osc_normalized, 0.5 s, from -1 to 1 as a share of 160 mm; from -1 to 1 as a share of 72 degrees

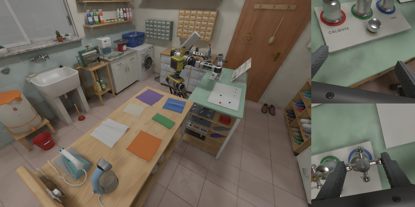R 406 -411 1007, 11 -27 -96, -92 -38 0, 58. L 519 -142 952, -11 -77 -63, -99 14 0, 110. Base. Camera -1332 -1322 1797, 44 64 -63, 83 -56 1

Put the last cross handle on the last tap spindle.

[0.077, 0.116, -0.138, 0.000, 0.002, 0.015, 0.04, 0.000, 0.000, 0.000, 0.000, 0.000, 0.000, -1.00, 0.000, 0.000, 0.000]
